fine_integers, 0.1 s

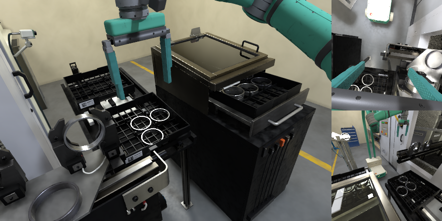R 518 206 1208, 0 0 -100, 0 100 0, 128. Camera 79 409 1429, 73 -43 -54, -55 -83 -9
51750,20626,120823,-13,-31406,5,12800

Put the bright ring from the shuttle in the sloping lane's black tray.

51750,20626,120823,-13,-31406,5,11795
